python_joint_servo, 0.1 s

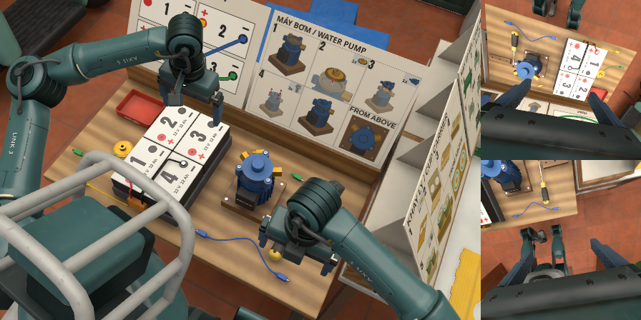R joints 129 63 -89 131 -52 105 -107, 272 -225 371, 0 0 -100, 0 -100 0, 110. L joints 110 24 -83 82 -73 108 -118, 472 95 383, 0 0 -100, 0 100 0, 110. Torso joints 356. Base. Camera -40 -236 1163, 48 20 -85, 43 -90 3
right.servo_j([2.256, 1.094, -1.545, 2.282, -0.903, 1.824, -1.860])
right.gripper.move(0.110)
left.servo_j([1.927, 0.422, -1.440, 1.439, -1.272, 1.879, -2.056])
left.gripper.move(0.110)
torso.move(0.356)
base.move(0.000, 0.000, 0.000)

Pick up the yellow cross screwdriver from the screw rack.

right.servo_j([2.259, 1.095, -1.543, 2.285, -0.899, 1.825, -1.856])
left.servo_j([1.929, 0.425, -1.438, 1.446, -1.270, 1.879, -2.051])
base.move(0.042, -0.006, -0.024)
